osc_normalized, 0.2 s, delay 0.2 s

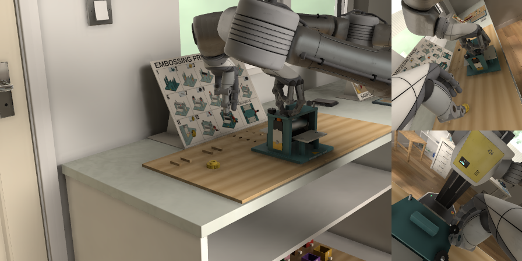R 530 80 913, 0 0 -100, -100 -6 0, 17, tips 16 33 134, 25 66 135, 7 67 134, -11 43 70. L 568 286 957, 0 0 -100, -50 87 0, 29, tips 15 -28 134, 25 -73 136, 7 -73 135, -11 -44 72. Base. Camera -283 1229 1281, 69 -67 -29, -70 -71 -3

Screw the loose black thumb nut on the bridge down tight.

[0.000, -0.001, 0.004, -0.005, -0.004, -0.604, 0.99, 0.001, 0.009, -0.004, -0.002, -0.011, -0.006, -0.003, -0.009, -0.003, 0.000, 0.000, -0.006, 0.000, 0.000, 0.000, 0.000, 0.000, 0.000, 0.45, 0.000, 0.000, 0.000, 0.000, 0.000, 0.000, 0.000, 0.000, 0.000, 0.000, 0.000, 0.000, 0.000, 0.000, 0.000]
